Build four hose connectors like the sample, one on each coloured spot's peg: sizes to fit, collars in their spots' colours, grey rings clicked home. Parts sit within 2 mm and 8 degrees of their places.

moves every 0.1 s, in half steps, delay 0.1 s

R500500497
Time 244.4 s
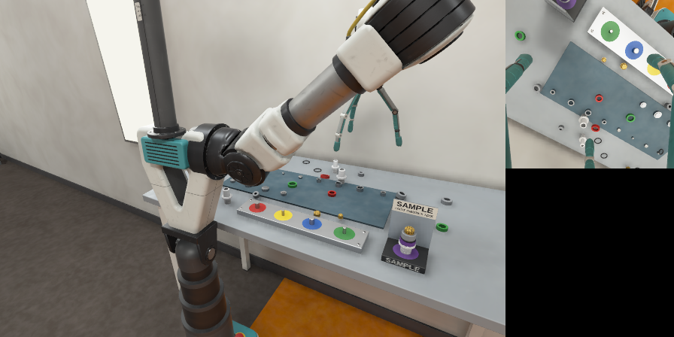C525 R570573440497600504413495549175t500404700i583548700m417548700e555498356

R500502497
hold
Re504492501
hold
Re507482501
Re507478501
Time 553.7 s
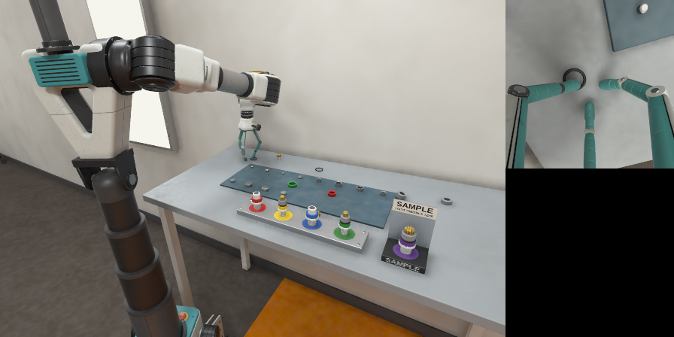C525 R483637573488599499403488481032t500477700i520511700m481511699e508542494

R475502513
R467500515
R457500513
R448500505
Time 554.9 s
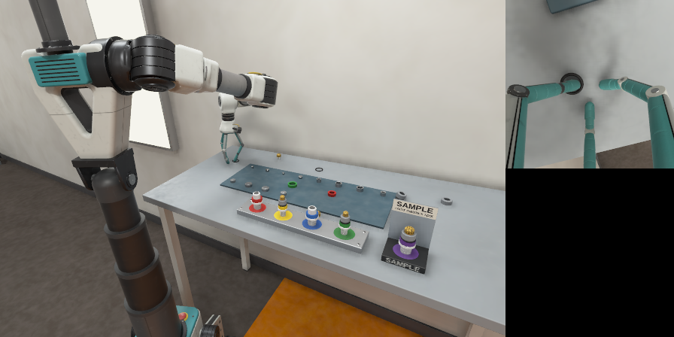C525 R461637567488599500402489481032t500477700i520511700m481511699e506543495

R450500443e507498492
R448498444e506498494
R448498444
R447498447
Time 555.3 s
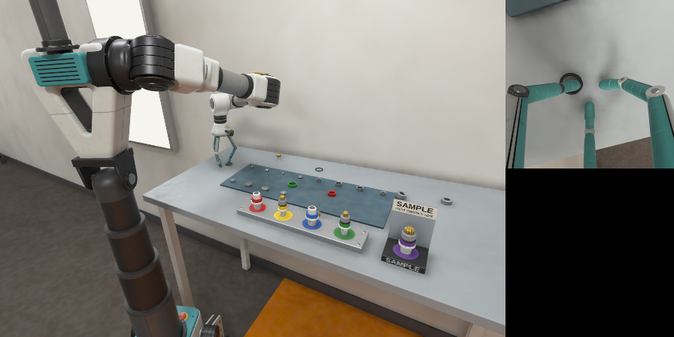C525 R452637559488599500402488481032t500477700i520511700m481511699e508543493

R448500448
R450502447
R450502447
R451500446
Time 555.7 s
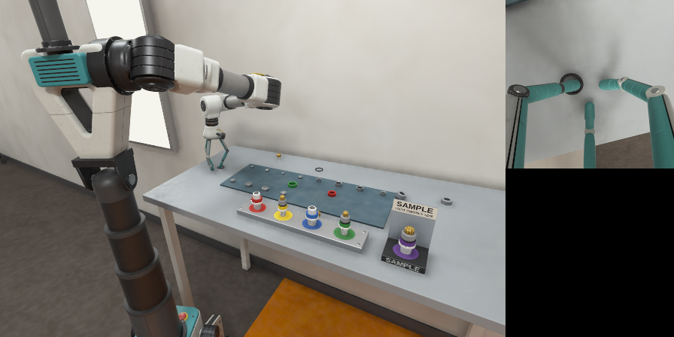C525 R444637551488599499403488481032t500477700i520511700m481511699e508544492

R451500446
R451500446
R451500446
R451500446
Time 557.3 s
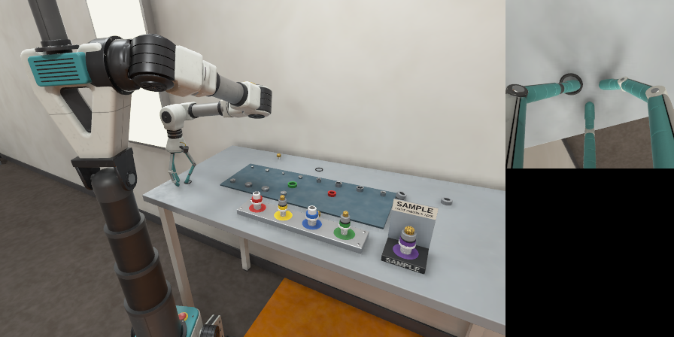C525 R411637518488599499403488481032t500477699i520511700m481511699e501551494

R449500446
R447500451
R443502453
R443500460
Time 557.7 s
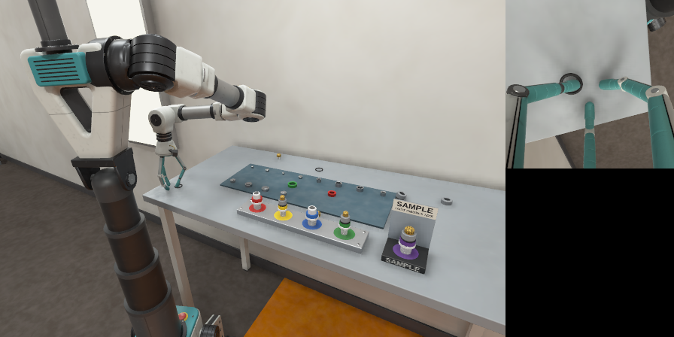C525 R402637510488599499403488481032t500477700i520511700m481511699e496554497

R440500464
R438500469e441518529
R439498474
R439498478
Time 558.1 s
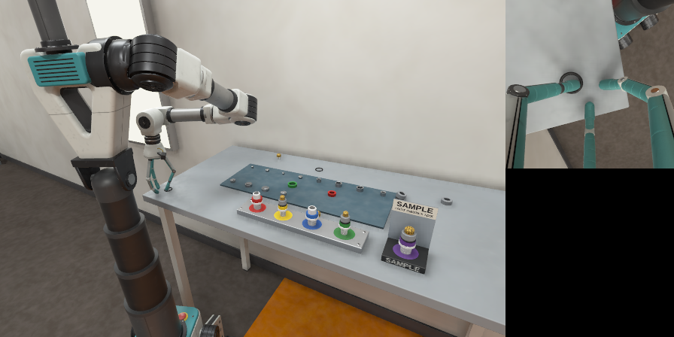C525 R393637504488599499403488481032t500477700i520511700m481511699e488558500

R443500482
R449500484
R459500486
R465500489
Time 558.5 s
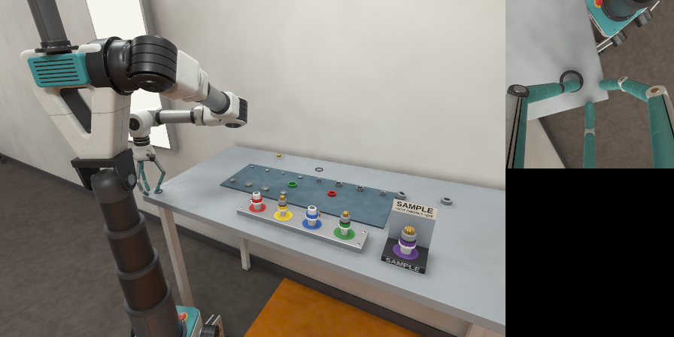C525 R384637502488599499403488481032t500477700i520511700m481511699e479561504

R472502490
R477502492
R486500494
hold
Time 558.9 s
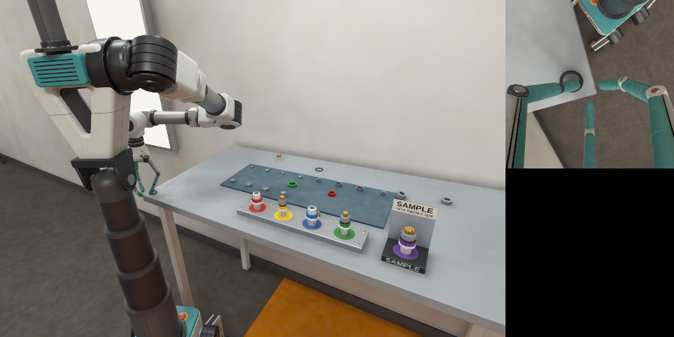C525 R378637501488599499403488481032t500477700i520511700m481511699e474562505

R496502497
hold
hold
hold
hold
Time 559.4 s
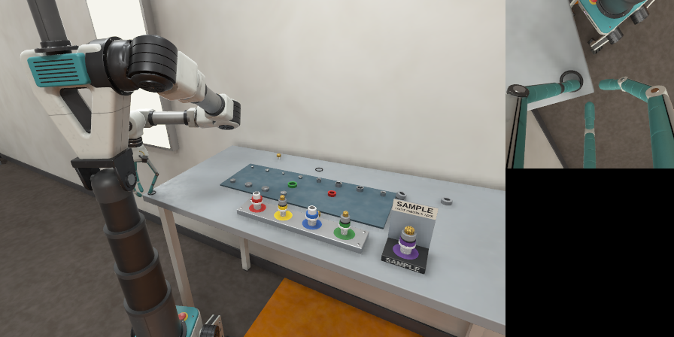C525 R378637500488599499403488481032t500477700i520511700m481511699e473562505

R499502498
R495502498
R491502496
R486502496
R486502494t500501500
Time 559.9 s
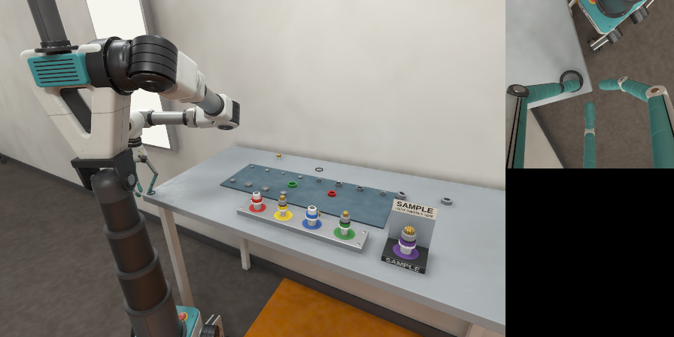C525 R377637500488599499403488481032t500477700i520511700m481511699e472563506

R484502495
R484502495
R484502495
R486502496
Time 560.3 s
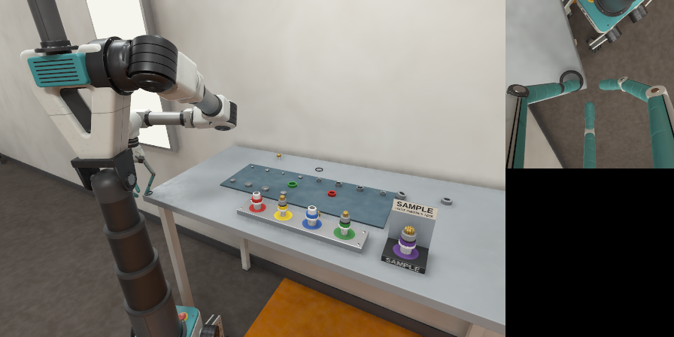C525 R374637500488599499402488481032t500477700i520511700m481511699e470563506

R491502496
R494500497
Rt500502499
hold
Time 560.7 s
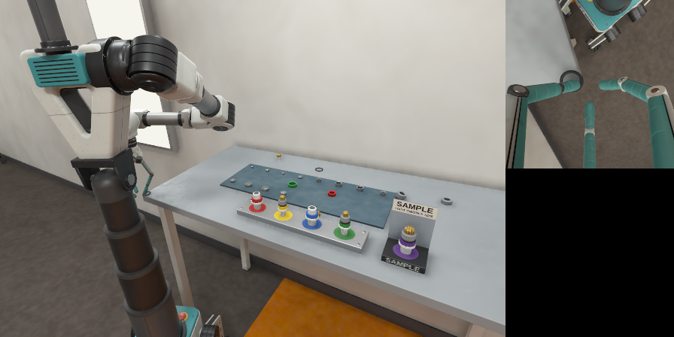C525 R372637500488599499403488481032t500477700i520511700m481511699e468564507

Rt500501500
Rt500499501
hold
Rt500499500
Rt500499500
R504500498t500498500
R505498497t500499500
R506492499
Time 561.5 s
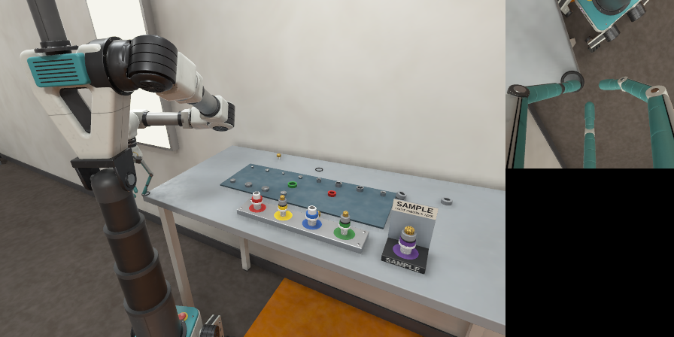C525 R372637500488599499403488481032t500478699i520511700m481511699e468564506

R506488499
R506486499503500496500
R511486499503500492500t500497500i503502500m497502501
R519488501504500486500t500492500i508505500m492505501
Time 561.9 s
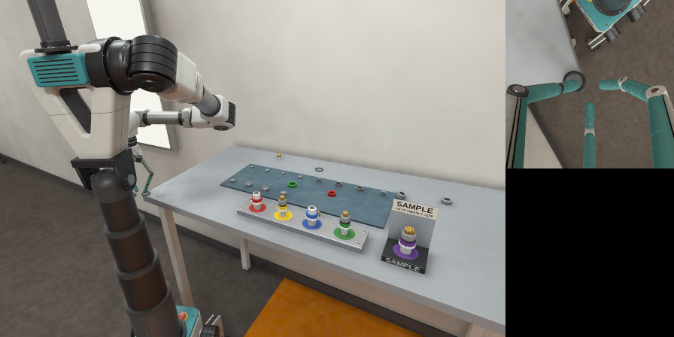C525 R373635500488599499402488481032t500477699i520511700m481511699e468563507

R526492502502500483500t500492500i508505500m492505500
R531496504504500482500
R533500503503500480500t500498500
R529504503505500479500
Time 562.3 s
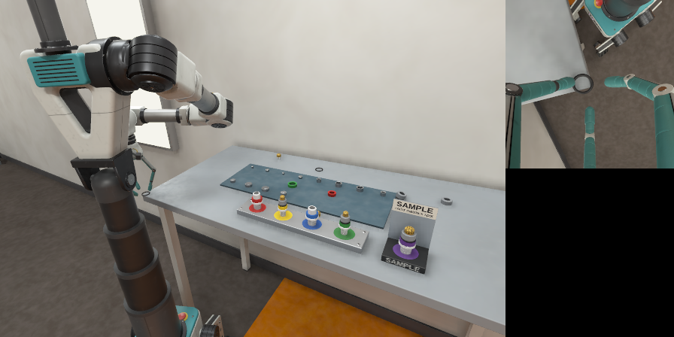C525 R376634501496600501402496481051t500468699i528516700m473516699e466561509

R522504504505500479500
R514504501504500482500
R509502500503500485500
hold
